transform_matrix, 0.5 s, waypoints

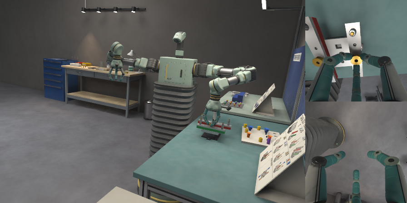R 284 -421 270, 0 0 -100, 1 -100 0, 63, tips 0 -39 147, 34 20 147, -34 20 147. L 455 354 100, 0 0 -100, 95 31 0, 24, tips 0 20 146, 17 -9 146, -18 -9 145. Base. Camera 1818 453 513, -92 -33 -23, -36 93 7
right matrix: 1.000 0.010 -0.001 0.284 0.010 -1.000 0.000 -0.421 -0.001 0.000 -1.000 0.270; gripper: 0.063; thumb: 0.000 -0.039 0.147; index: 0.034 0.020 0.147; middle: -0.034 0.020 0.147
left matrix: -0.314 0.950 0.002 0.455 0.950 0.314 0.001 0.354 0.000 0.002 -1.000 0.100; gripper: 0.024; thumb: 0.000 0.020 0.146; index: 0.017 -0.009 0.146; middle: -0.018 -0.009 0.145
base: 0.000 0.000 0.000

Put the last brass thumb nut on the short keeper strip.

right matrix: 1.000 0.010 -0.001 0.283 0.010 -1.000 0.001 -0.421 -0.001 -0.001 -1.000 0.270; gripper: 0.062; thumb: 0.000 -0.040 0.147; middle: -0.034 0.019 0.147
left matrix: 0.794 0.608 -0.001 0.454 0.608 -0.794 0.004 0.353 0.002 -0.003 -1.000 0.099; gripper: 0.009; thumb: 0.000 0.005 0.139; index: 0.000 0.001 0.137; middle: 0.000 0.000 0.136
